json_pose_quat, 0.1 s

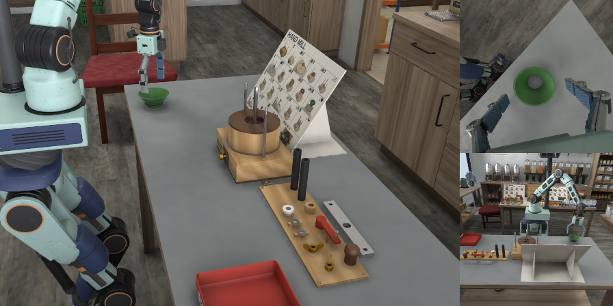R 324 394 876, 0 -1 -100, 50 87 0, 130. Base. Camera 146 -1240 1521, 24 84 -49, 97 -26 2
{"arm": {"position": [0.324, 0.394, 0.876], "rotation": [0.001, 0.256, 0.967, -0.003], "gripper": 0.130}, "base": [0.000, 0.000, 0.000]}

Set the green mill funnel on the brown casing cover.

{"arm": {"position": [0.324, 0.394, 0.873], "rotation": [0.000, 0.256, 0.967, 0.000]}}
